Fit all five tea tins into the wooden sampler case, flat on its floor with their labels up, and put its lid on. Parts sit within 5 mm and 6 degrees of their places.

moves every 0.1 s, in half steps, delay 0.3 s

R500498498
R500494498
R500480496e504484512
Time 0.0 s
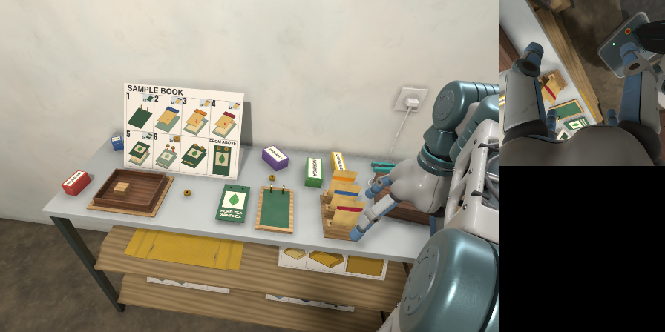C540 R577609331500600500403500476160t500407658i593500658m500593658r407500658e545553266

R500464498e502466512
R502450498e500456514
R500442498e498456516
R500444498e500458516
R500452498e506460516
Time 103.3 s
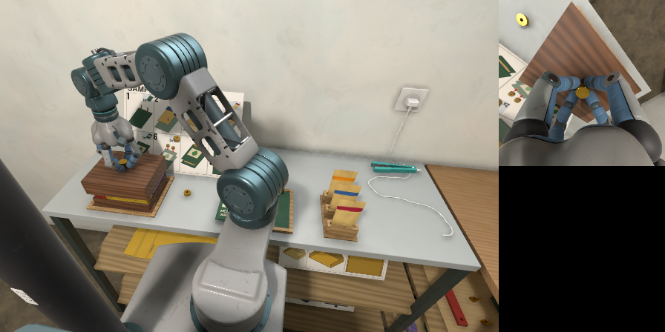C540 R408635404500600500401500512019t500483657i519500657m500521657r481500657e466547368

R502526498i470502481r529502482
R502534500i470502481r529502482
R500536500i470502481r529502482
R500532498i470502481r530502481
R500524498i470502481r530502481
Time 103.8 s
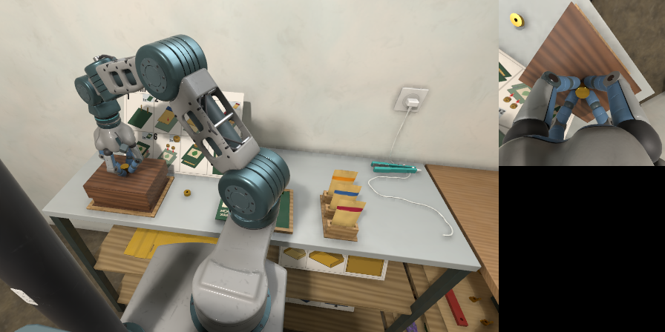C540 R408640403499600501401499513019t500483657i519500657m500521657r481500657e466548368

Ri470502481r529502482
R502502500t500516492i470502481r529502482
Ri470503481r529503481
Ri470503481r529503481
R502504500t500512494i477502487m500476487r523502487
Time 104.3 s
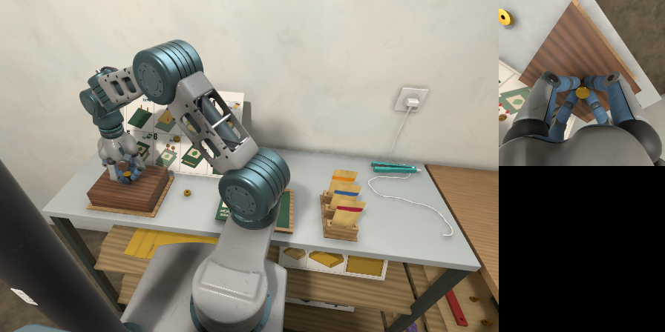C540 R408647403499600501401499513019t500483657i519500657m500521657r481500657e464550369

Rt500504498i492501496m500491496r508501496
Rt500499500i501500500m500501500r499500500
Rt500497500i503500500m500503500r497500500
Rt500495500i505500500m500505500r495500500
Rt500484499i516500499m500515499r484500499
Rt500485501i517500500r486500500
Ri516500500m500508500r491500500
Ri510500499m500501500
Ri503500500
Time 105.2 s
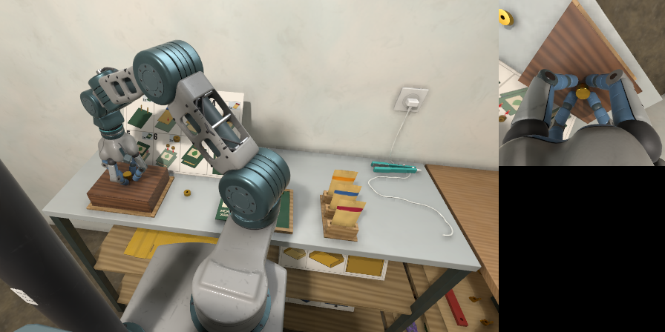C540 R408648403499600501401499513035t500474657i525500657m500528658r473500657e464550369

R500498500t500499500i497500500
R500486500i495500501
R498468500
R498442498
R500420492
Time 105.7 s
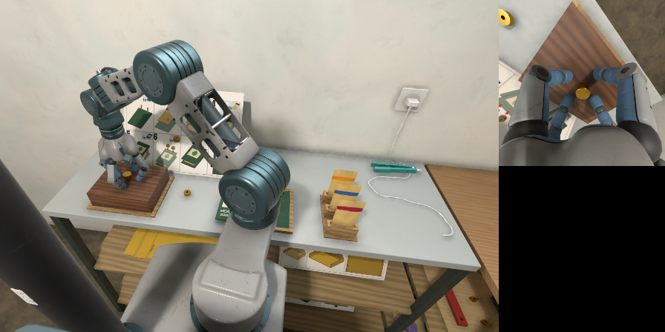C540 R408647403499600501401499513052t500465658i540500657m500536657r464500657e464550369

R511414478
R519418466
R523436461
R521456463
R517474470
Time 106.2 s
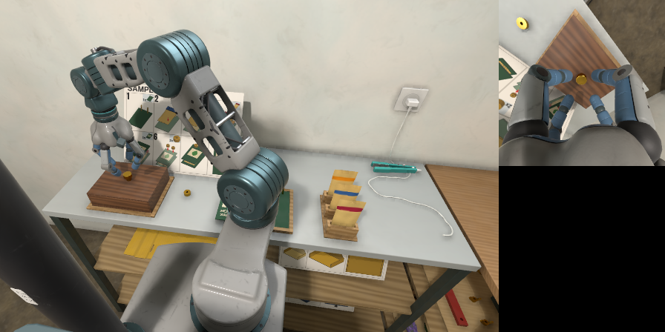C540 R409631401499600501401498513052t500464658i536500658m500536657r464500657e469544366

R511484480
R506492490
hold
hold
hold
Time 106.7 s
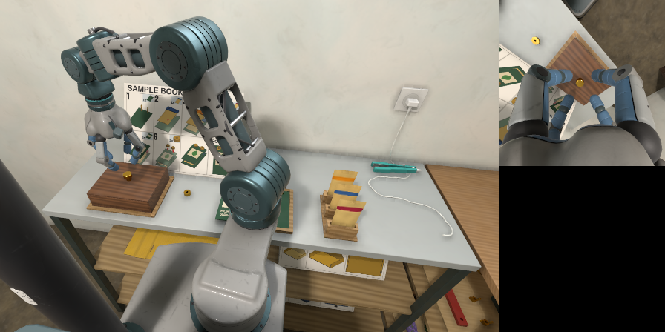C540 R414620393499600502401498513052t500464658i536500658m500536657r464500657e477538359

hold
hold
hold
hold
hold
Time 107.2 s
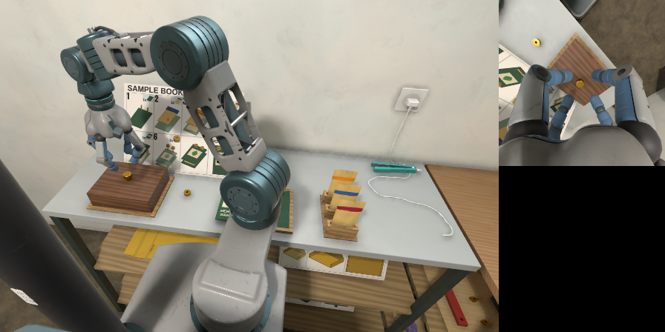C540 R414620392499600501401499513052t500464658i536500658m500536657r464500657e477538359

hold
hold
hold
hold
hold
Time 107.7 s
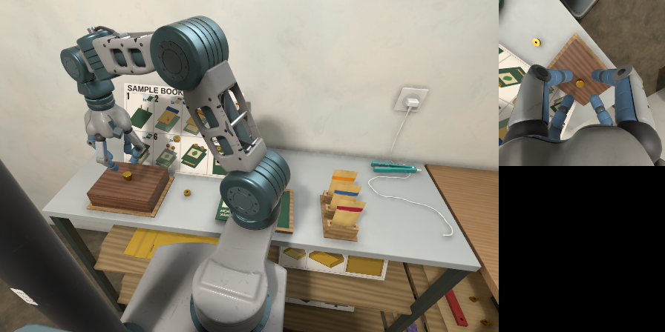C540 R414620392499600501401499513052t500464658i536500658m500536657r464500657e477538359

done
